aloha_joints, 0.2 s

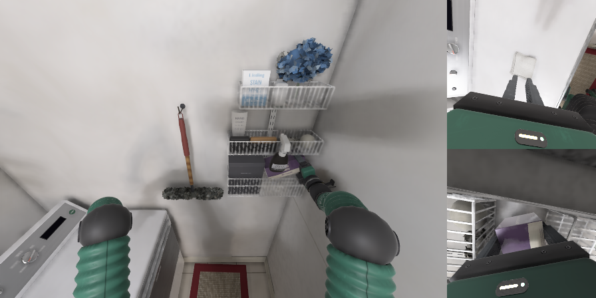R joints 9 35 -20 101 -33 -51 100, 733 -378 1391, 100 0 -6, -5 -40 -92, 87. L joints 10 48 -32 95 12 31 -40, 461 545 1104, 0 35 -94, 1 -94 -35, 22. Torso joints 857. Base. Head 0 33. Camera 125 0 1864, 84 0 -55, 0 -100 0
[0.171, 0.842, -0.566, 1.654, 0.214, 0.545, -0.697, 0.20, 0.150, 0.604, -0.348, 1.763, -0.580, -0.890, 1.746, 0.79, 0.857, 0.000, 0.000, 0.000, -0.002, 0.576]

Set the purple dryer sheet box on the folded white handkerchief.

[0.171, 0.842, -0.565, 1.655, 0.214, 0.544, -0.698, 0.20, 0.194, 0.600, -0.305, 1.759, -0.587, -0.878, 1.886, 0.74, 0.857, 0.000, 0.000, 0.000, -0.002, 0.576]
